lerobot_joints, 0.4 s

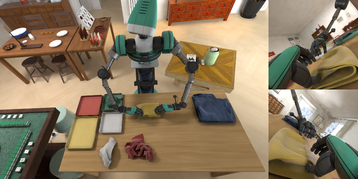R joints 53 39 -74 65 -23 51 70, 520 -68 51, 11 63 -76, 13 75 64, 37, tips 15 20 125, 21 73 125, 4 73 125, -13 73 122, -28 76 109. L joints 62 42 -96 63 7 58 51, 506 90 55, 13 -73 -67, -12 66 -74, 40, tips 15 -19 124, 21 -74 126, 4 -74 125, -13 -75 122, -27 -77 109. Torso joints 289. Base. Camera 1064 -17 1108, -61 -8 -79, -1 100 -9
{"right_j1.pos": 52.9, "right_j2.pos": 39.0, "right_j3.pos": -73.9, "right_j4.pos": 65.3, "right_j5.pos": -23.0, "right_j6.pos": 51.2, "right_j7.pos": 70.4, "right_grip.pos": 39, "right_thumb_x.pos": 15.2, "right_thumb_y.pos": 20.5, "right_thumb_z.pos": 124.5, "right_index_x.pos": 20.7, "right_index_y.pos": 73.1, "right_index_z.pos": 125.4, "right_middle_x.pos": 3.9, "right_middle_y.pos": 72.7, "right_middle_z.pos": 125.3, "right_ring_x.pos": -12.6, "right_ring_y.pos": 73.5, "right_ring_z.pos": 121.7, "right_little_x.pos": -27.6, "right_little_y.pos": 75.8, "right_little_z.pos": 109.3, "left_j1.pos": 62.2, "left_j2.pos": 41.9, "left_j3.pos": -95.8, "left_j4.pos": 63.1, "left_j5.pos": 7.3, "left_j6.pos": 58.0, "left_j7.pos": 51.4, "left_grip.pos": 42, "left_thumb_x.pos": 15.1, "left_thumb_y.pos": -19.2, "left_thumb_z.pos": 124.1, "left_index_x.pos": 20.7, "left_index_y.pos": -74.0, "left_index_z.pos": 125.7, "left_middle_x.pos": 3.9, "left_middle_y.pos": -74.3, "left_middle_z.pos": 125.3, "left_ring_x.pos": -12.6, "left_ring_y.pos": -74.9, "left_ring_z.pos": 121.9, "left_little_x.pos": -27.3, "left_little_y.pos": -77.0, "left_little_z.pos": 109.1, "t1.pos": 289.3, "forward.pos": 0.0, "left.pos": 0.0, "turn_left.pos": 0.0}

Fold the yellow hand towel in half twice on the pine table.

{"right_j1.pos": 52.8, "right_j2.pos": 39.1, "right_j3.pos": -73.9, "right_j4.pos": 65.2, "right_j5.pos": -22.9, "right_j6.pos": 51.3, "right_j7.pos": 70.2, "right_grip.pos": 24, "right_thumb_x.pos": 15.4, "right_thumb_y.pos": 27.8, "right_thumb_z.pos": 124.5, "right_index_x.pos": 20.6, "right_index_y.pos": 64.9, "right_index_z.pos": 125.4, "right_middle_x.pos": 3.9, "right_middle_y.pos": 64.3, "right_middle_z.pos": 125.3, "right_ring_x.pos": -12.6, "right_ring_y.pos": 65.0, "right_ring_z.pos": 121.7, "right_little_x.pos": -27.2, "right_little_y.pos": 67.6, "right_little_z.pos": 109.3, "left_j1.pos": 62.2, "left_j2.pos": 41.9, "left_j3.pos": -95.8, "left_j4.pos": 63.1, "left_j5.pos": 7.3, "left_j6.pos": 58.0, "left_j7.pos": 51.4, "left_grip.pos": 42, "left_thumb_x.pos": 14.8, "left_thumb_y.pos": -19.3, "left_thumb_z.pos": 123.6, "left_index_x.pos": 20.7, "left_index_y.pos": -74.2, "left_index_z.pos": 125.8, "left_middle_x.pos": 3.9, "left_middle_y.pos": -74.0, "left_middle_z.pos": 125.4, "left_ring_x.pos": -12.6, "left_ring_y.pos": -74.7, "left_ring_z.pos": 121.8, "left_little_x.pos": -27.2, "left_little_y.pos": -77.3, "left_little_z.pos": 109.1, "t1.pos": 289.3, "forward.pos": 0.1, "left.pos": 0.1, "turn_left.pos": 0.0}
